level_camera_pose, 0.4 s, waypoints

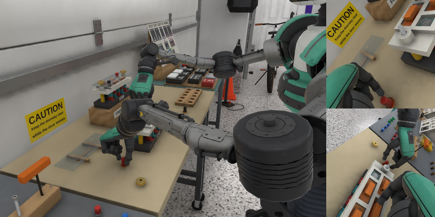R -60 354 822, 1 100 1, -25 1 -97, 13, tips 15 26 124, 15 65 125, 7 45 62, -10 43 56, -22 42 51. L -120 422 623, 1 100 0, 70 -1 -71, 12, tips 15 -28 124, 15 -66 125, 6 -43 75, -10 -40 66, -21 -39 60. Base. Camera 1298, 0 38 92, 100 0 0
R485588456501600501475501403013t500500500i500500500m500500500r500500500l500500500 L470605406501600500570499429012t500500500i500500500m500500500r500500500l500500500 B500500500

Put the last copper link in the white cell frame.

R485588456501600500475501403012t501499500r500499500 L470605406500600500570500429012t500499500i501500500l499500500
